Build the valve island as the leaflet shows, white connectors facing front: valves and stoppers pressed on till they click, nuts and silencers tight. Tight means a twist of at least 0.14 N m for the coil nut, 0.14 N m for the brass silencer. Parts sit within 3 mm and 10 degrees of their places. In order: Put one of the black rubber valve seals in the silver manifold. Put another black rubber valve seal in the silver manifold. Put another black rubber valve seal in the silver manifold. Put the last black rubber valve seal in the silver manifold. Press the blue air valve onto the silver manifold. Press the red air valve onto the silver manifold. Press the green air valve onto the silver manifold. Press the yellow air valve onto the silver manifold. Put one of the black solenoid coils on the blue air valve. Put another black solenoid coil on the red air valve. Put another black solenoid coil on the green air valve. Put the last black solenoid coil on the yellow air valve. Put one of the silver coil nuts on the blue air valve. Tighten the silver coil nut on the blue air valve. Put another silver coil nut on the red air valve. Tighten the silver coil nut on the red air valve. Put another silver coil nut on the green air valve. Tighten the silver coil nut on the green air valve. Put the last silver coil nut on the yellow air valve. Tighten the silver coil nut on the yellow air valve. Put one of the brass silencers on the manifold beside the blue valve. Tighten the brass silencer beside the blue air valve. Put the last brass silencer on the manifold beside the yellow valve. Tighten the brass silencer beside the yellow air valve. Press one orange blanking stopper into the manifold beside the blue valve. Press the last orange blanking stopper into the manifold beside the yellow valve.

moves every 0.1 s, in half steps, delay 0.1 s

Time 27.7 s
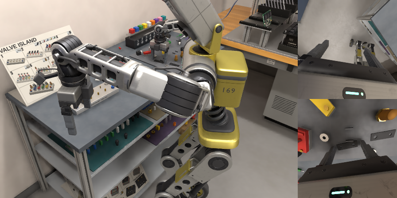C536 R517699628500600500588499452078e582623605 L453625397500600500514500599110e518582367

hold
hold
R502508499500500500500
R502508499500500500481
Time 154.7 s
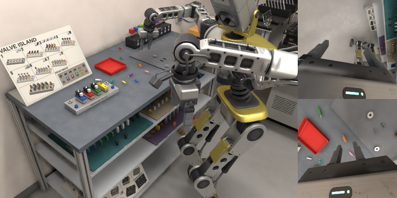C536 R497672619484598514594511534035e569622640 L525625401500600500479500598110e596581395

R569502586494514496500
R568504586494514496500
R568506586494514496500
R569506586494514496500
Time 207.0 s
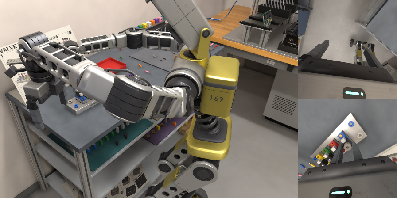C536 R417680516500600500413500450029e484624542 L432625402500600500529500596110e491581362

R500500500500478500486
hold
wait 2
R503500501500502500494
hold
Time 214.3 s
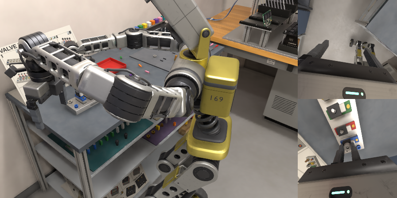C536 R417681516499600500563500423021e484624542 L432625402500600500529500596110e491581362

hold
hold
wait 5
R499498498500502500514
R499498498501502502510
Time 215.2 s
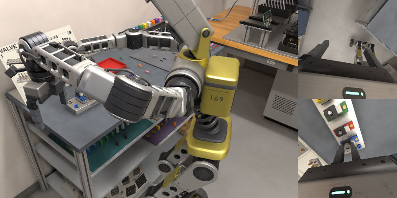C536 R417681516500600500560500420021e484624541 L432625402500600500529500596110e491581362

hold
R500500500500500500500
hold
R500502500
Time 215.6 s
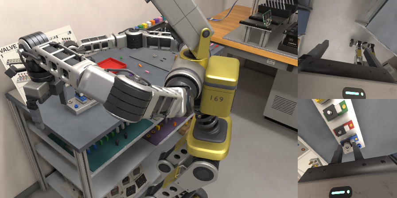C536 R417680515499600500560500420031e484624541 L432625402500600500529500596110e491581362

hold
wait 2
R500480500
R502458504500498500500
R516444522500490500500
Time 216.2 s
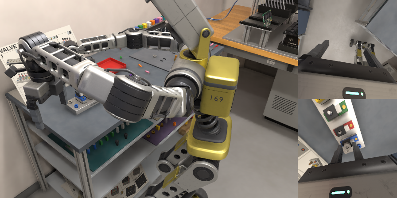C536 R417679515500600500560500420031e484623541 L432625402500600500529500596110e491581362

R533444547500482500505
R547466569500474500500
R559492581499466498500
R565506585499464498500
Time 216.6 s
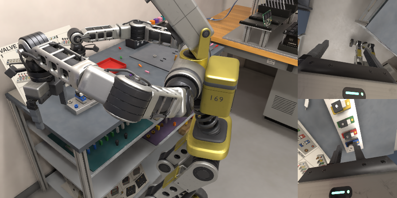C536 R425669527499600500572501431036e492618560 L432625402500600500529500596110e491581362

R568510586500464500500
R568510586500464500500
R566508587499464498500
R567506589501464497500
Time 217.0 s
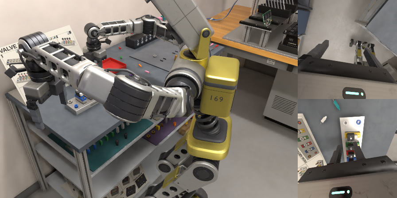C536 R438670544499600500587501450036e504619574 L432625402500600500529500596110e491581362

R569506590501464497500
R568504588500464500500
R568504586500464500500
R566504587501464497500
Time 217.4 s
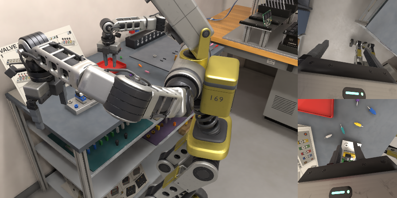C536 R452671564499600500597501476036e521621587 L432625402500600500529500596110e491581362

R562504589501464497500
R563504586500464500500
R567506584500464500500
R568506586500462500500
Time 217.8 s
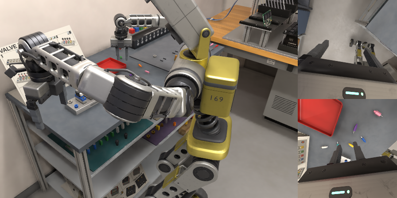C536 R468672586499600500600501507036e542622595 L432625402500600500529500596110e491581362

R566506587500462500500
R566508587500464500500
R564508588502464499500
R562508589502464499500
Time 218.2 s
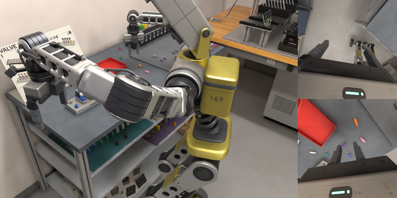C536 R483674606499600500594501535036e556623596 L432625402500600500529500596110e491581362

R563508586500464500500
R566508587500462500500
R565506590502462499500
R565506590502464499500
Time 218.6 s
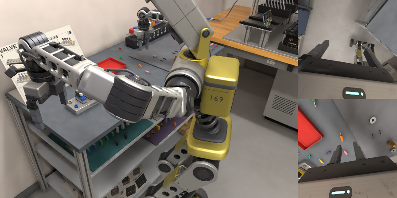C536 R495675623499600499582501557036e562623596 L432625402500600500529500596110e491581362

R565508585500464500500
R552516569500470500500
R535524550502478499500
R516526526
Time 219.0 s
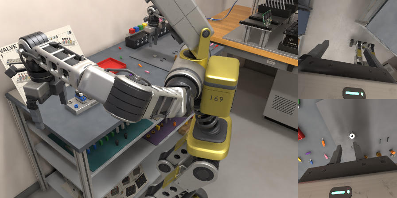C536 R509679643500600499564501577036e564623596 L432625402500600500529500596110e491581362

R503522507
R500514500
hold
hold
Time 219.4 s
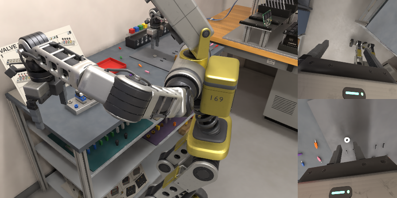C536 R511682645500600500562500579036e563624596 L432625402500600500529500596110e491581362

hold
R499518498
R498540496
R500560496500498500500
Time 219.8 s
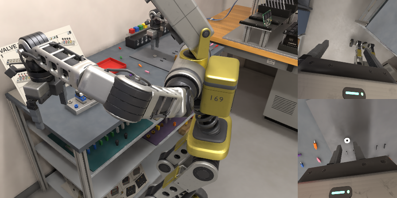C536 R511685645500600500562500579036e563624596 L432625402500600500529500596110e491581362

R498570496
R498558496
R499538498
R500518500
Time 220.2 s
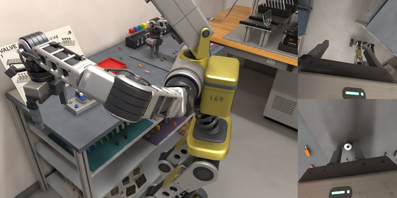C536 R510699644500600500561500579036e562627596 L432625402500600500529500596110e491581362

hold
hold
hold
R500504500500500500479
hold
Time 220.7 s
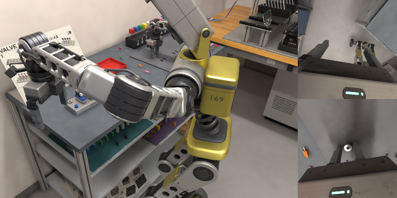C536 R510699644500600500561500579021e562627596 L432625401500600500529500596110e491581362

hold
hold
R500504500500500500492
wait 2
R500484500
R497460499500498500500
R487434486500486500500
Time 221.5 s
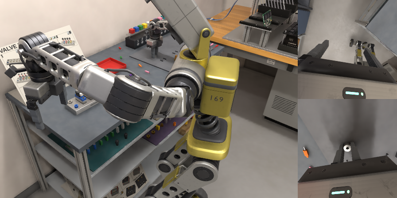C536 R510698644500600500561500579021e562627596 L432625402500600500529500596110e491581362

R473426468500468500500
R457448446500446500500
R447476427499430498500e498490501
R440488417499422498500e488494503
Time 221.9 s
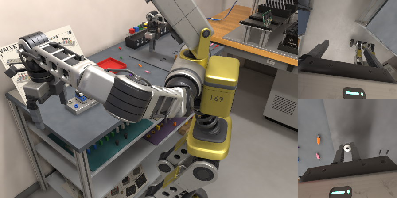C536 R503684635500600501534500594021e564624596 L432625402500600500529500596110e491581362

R439490415498420501500e482498503
R441490414498420501500e477500503
R441488414500422500500e470500502
R443490418500422500500e464498502
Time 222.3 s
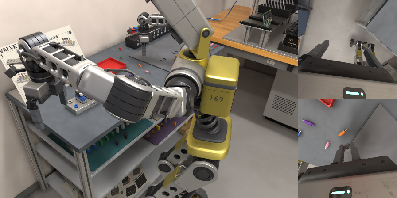C536 R492682618500600500480500598021e561624596 L432625402500600500529500596110e491581362

R444492420500422500500
R443492418500422500500
R440492417499422498500
R438490418497422499500
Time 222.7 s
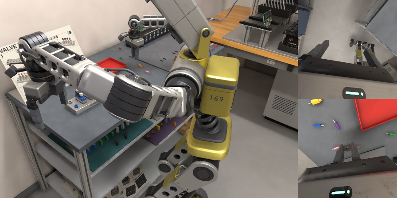C536 R479680599500600501428499569021e552624596 L432625402500600500529500596110e491581362

R437488418498422501500
R437488418500422500500
R437488418500422500500e427492481
R437488418500422500500e427490477
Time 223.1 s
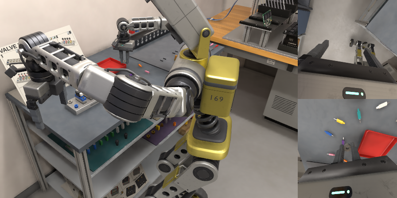C536 R465678581500600500401500516021e536624593 L432625402500600500529500596110e491581362

R438490418500422500500e426494471
R438492418498422501500
R438494418498420501500
R440492417501420502500
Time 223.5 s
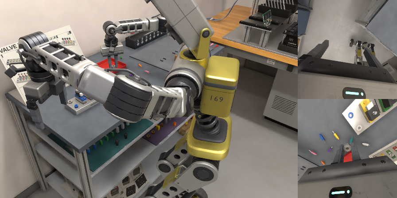C536 R452675562500600500410500457021e520622587 L432625402500600500529500596110e491581362

R441490414501422502500
R442486416500422500500
R441486419500420500500
R441488419501420502500
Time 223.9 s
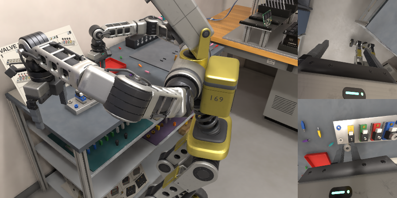C536 R439673543500600500451500413021e504622575 L432625402500600500529500596110e491581362

R444492422501424502500
R453502435500438500500
R466514456498456501500
R482524477499476503500
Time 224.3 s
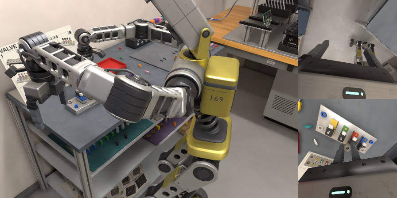C536 R427672526500600500504500400021e491621558 L432625402500600500529500596110e491581362

R493522494
R500514500
hold
hold
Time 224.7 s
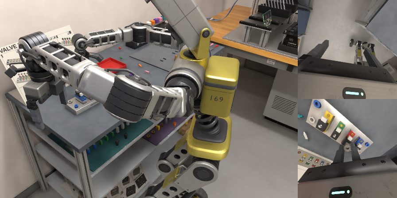C536 R425676523499600500515500401021e490623556 L432625402500600500529500596110e491581362

hold
R499510503
R500522504
R499524503
